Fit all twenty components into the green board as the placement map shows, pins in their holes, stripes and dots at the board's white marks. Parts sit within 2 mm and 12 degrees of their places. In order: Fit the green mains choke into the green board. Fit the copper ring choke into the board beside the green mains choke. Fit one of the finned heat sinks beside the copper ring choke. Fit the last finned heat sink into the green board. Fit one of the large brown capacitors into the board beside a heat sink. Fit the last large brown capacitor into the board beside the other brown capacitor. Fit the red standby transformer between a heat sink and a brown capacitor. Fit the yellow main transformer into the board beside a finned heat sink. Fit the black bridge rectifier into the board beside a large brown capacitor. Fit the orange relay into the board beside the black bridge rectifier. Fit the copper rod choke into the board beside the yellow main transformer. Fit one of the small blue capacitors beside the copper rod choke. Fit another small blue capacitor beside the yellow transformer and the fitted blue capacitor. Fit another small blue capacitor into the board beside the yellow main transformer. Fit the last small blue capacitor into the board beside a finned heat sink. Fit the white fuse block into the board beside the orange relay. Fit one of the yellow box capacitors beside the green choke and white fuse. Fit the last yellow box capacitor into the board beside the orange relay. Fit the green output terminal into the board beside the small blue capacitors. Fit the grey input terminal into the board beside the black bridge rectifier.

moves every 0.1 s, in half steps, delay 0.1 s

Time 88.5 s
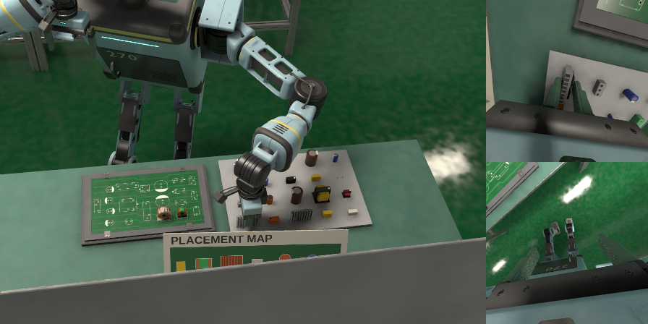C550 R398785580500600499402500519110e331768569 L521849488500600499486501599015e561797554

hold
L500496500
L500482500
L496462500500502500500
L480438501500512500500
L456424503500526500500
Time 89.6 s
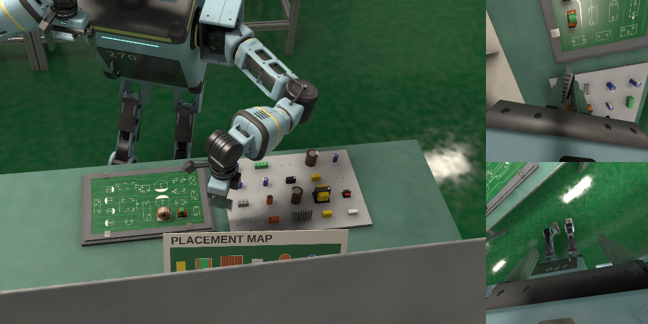C550 R398785580500600499402500519110e331768569 L497831490501600498540501592015e549792543

L373502515500582500500
L375500513500582500500
L377502513500580500500
L391506512500570502500
L413514510500556502500
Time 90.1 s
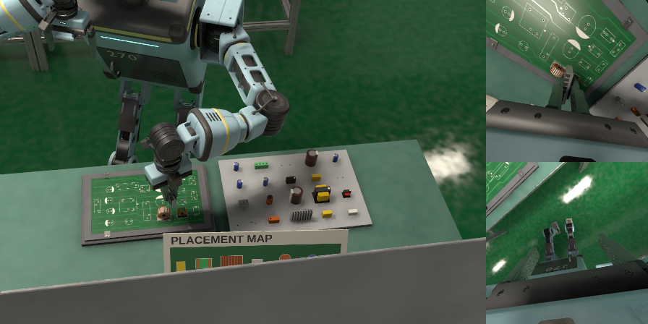C550 R398785580500600499402500519110e331768569 L463832494501600498592500539015e527792532

L444534506500538500500
L470550502500520500500
L488548501500508500500
L498534500
hold
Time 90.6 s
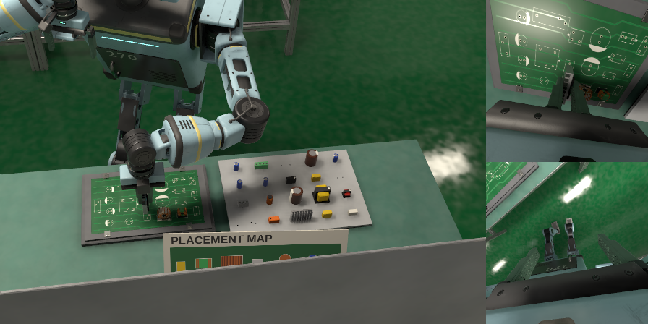C550 R398785580500600499402500519110e331768569 L452842495501600498599499515015e521797531

L502504500
hold
hold
L500508500
L500514502
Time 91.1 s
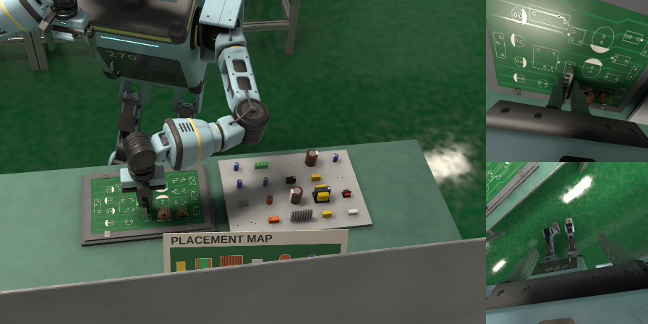C550 R398785580500600499402500519110e331768569 L452844495501600498599500515015e521798531

L500514502
L500512500
L500510500
L500508500
L500504500
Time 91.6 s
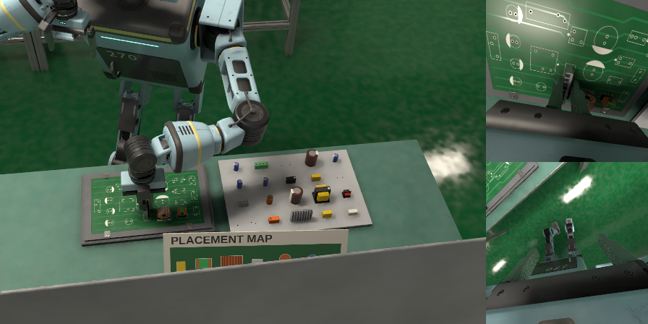C550 R398785580500600499402500519110e331768569 L452847495501600498599500515015e521799531

L500502500
hold
hold
L500502500500498500514
L500502500500498500513
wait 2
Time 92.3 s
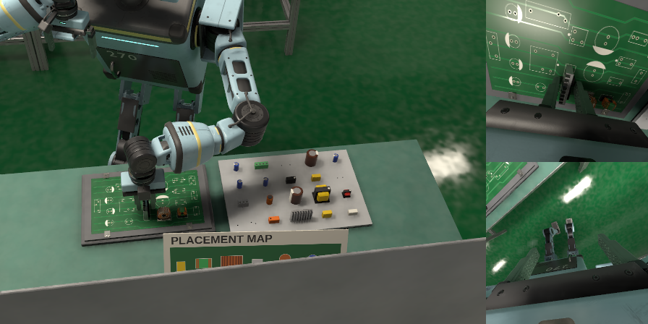C550 R398785580500600499402500519110e331768569 L452847495501600498599500516028e521799531

L500490500
L500472500
L504458500
L512456499500496500500
L534464498500486500500
L562482499500474500500
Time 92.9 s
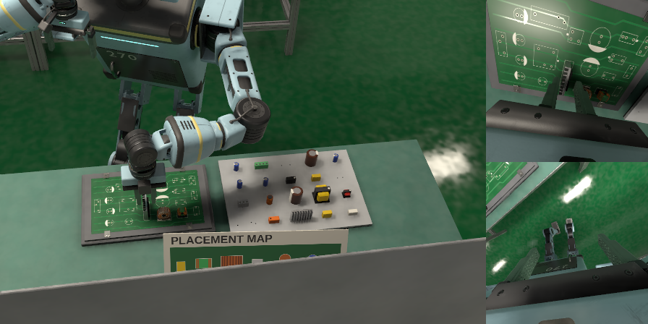C550 R398785580500600499402500519110e331768569 L454839495501600498598500518028e524795532

L592496499500462500500
L616500498500452500500
L624500499500448500500e594494545
L626500499500446500500e590492552
L628500499500446500500e582494554
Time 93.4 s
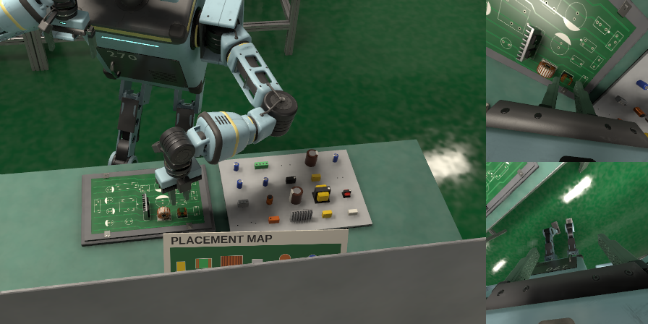C550 R398785580500600499402500519110e331768569 L482837495501600498583501556028e547794542

L626500499500446500500e574496557
L626500499500446500500e566492555
L628498499500446500500
L628500499500448500500
L626498499500448500500
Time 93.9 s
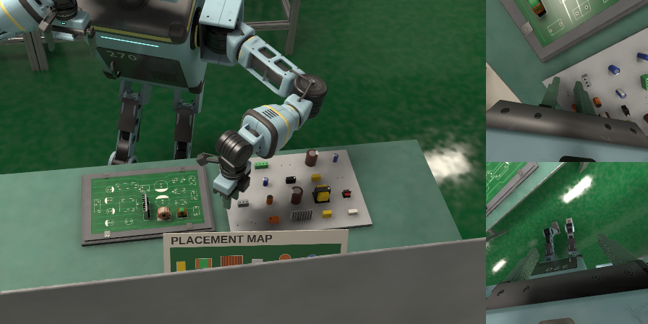C550 R398785580500600499402500519110e331768569 L517837494500600498545502589028e565793558

L628500499500446500500
L628500499500446500500
L618502499500450500500
L604502500500456500500
L578508500500468498500
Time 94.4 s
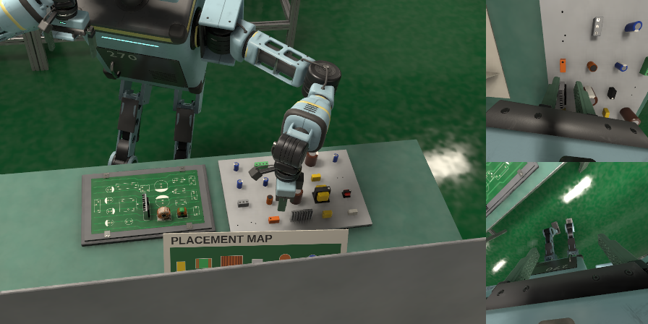C550 R398785580500600499402500519110e331768569 L550838494500600499498501600028e573792569

L546518499500480498500
L522518498
L506510500500498500500
hold
hold
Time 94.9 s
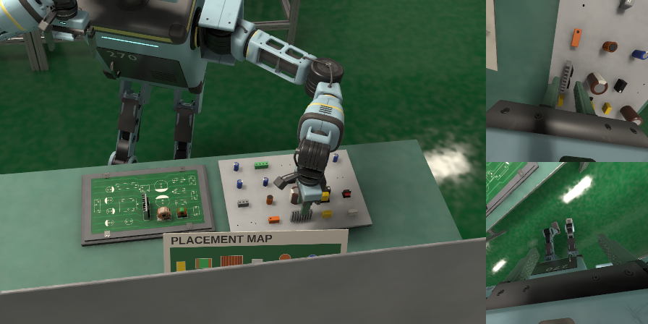C550 R398785580500600499402500519110e331768569 L559841493500600499485501599028e573792570

hold
L500512500
L500526500
L500534500
L500532500
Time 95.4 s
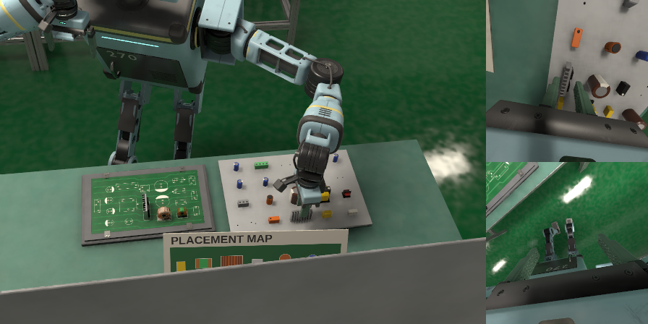C550 R398785580500600499402500519110e331768569 L559845493500600499485501599028e573793570

L500524500
L500516500
L500508500
hold
hold
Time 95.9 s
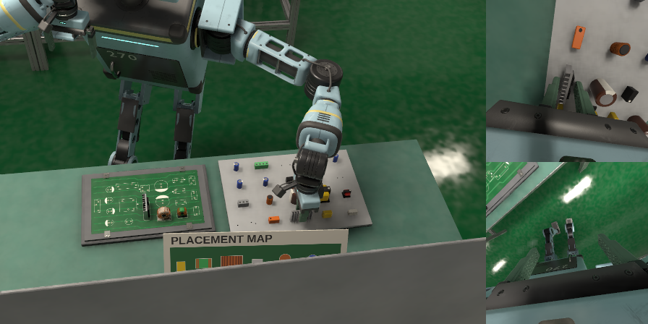C550 R398785580500600499402500519110e331768569 L559849493500600499485501599028e573794570

L500500500500500500472
hold
hold
hold
L500496500
L498482500
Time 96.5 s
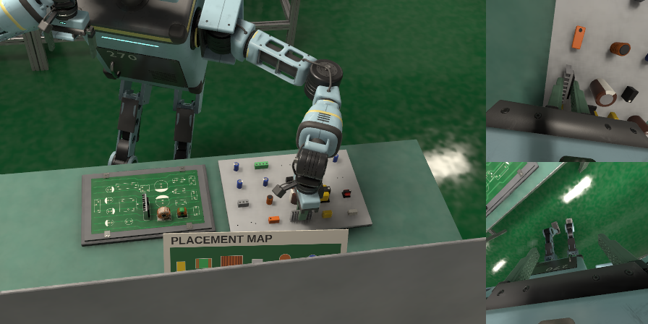C550 R398785580500600499402500519110e331768569 L559849493500600499485501599015e573794570

L496464500
L480450503e500482498
L458446507
L429464511
L403488517
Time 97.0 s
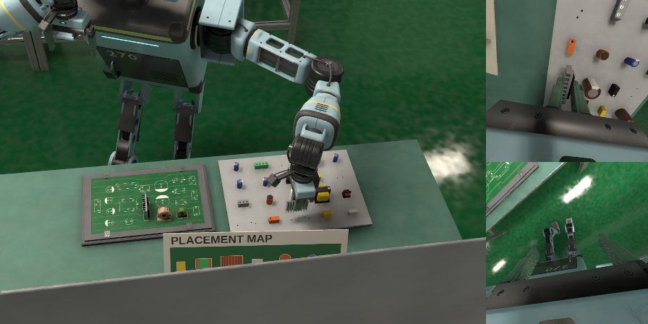C550 R398785580500600499402500519110e331768569 L550838495501600498485502599015e573791569

L387498520
L379498521
L375500521
L375502521e467502454
L375502523
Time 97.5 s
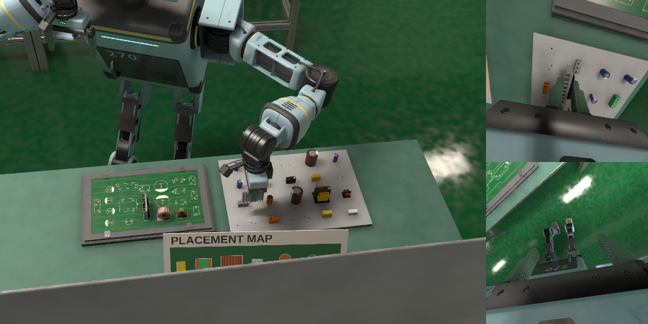C550 R398785580500600499402500519110e331768569 L518838501501600498485502599015e567793561

L375498523
L375500523
L373500521
L375500521
L375500523
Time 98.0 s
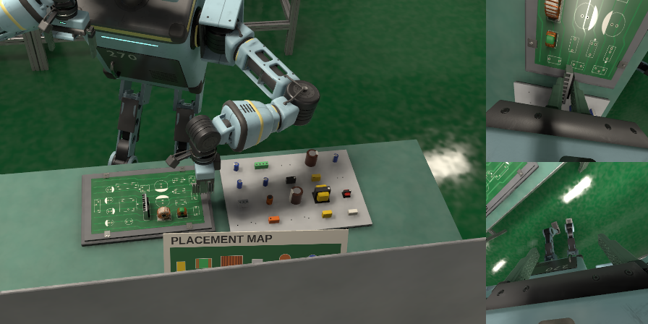C550 R398785580500600499402500519110e331768569 L484838507501600498485502599015e551796545

L377500523e416502446
L377500523
L375500523
L377500521
L391508520
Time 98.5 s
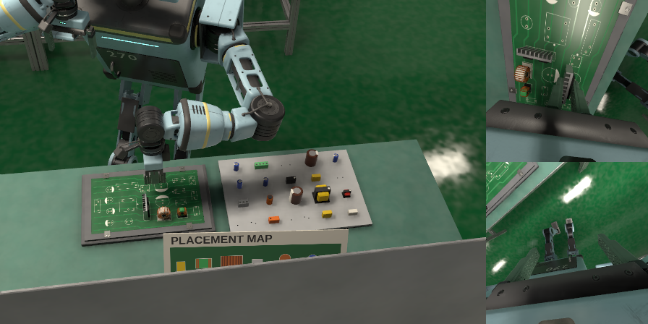C550 R398785580500600499402500519110e331768569 L451838514501600498485502599015e525797532

L411518517
L443524512
L468524506
L488516503
L498506500
